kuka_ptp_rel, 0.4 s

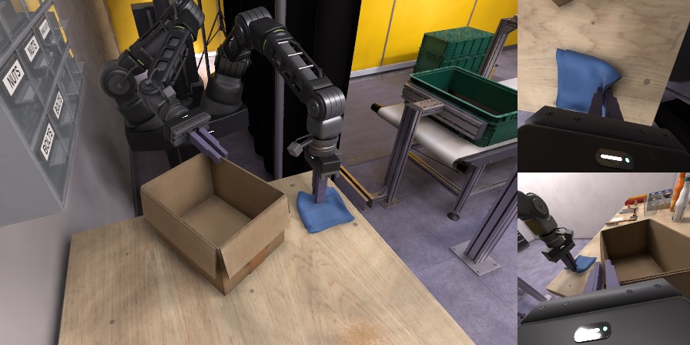R joints -93 76 -88 135 -35 -59 74, 555 1 153, 83 44 -35, 47 -88 -1, 10. L joints -16 54 -35 61 10 65 75, 646 233 15, 6 -1 -100, -99 10 -6, 8. Torso joints 545. Camera 1176 -117 592, -74 26 -62, 35 94 -3

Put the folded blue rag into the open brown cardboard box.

R: PTP_REL {A1 -0.05, A2 -0.05, A3 -0.15, A4 0.34, A5 -0.09, A6 -0.54, A7 -0.37}
R: GRIP(0.0)
L: PTP_REL {A1 0.52, A2 0.48, A3 -0.18, A4 -6.22, A5 -0.32, A6 6.39, A7 0.64}
L: GRIP(5.6)
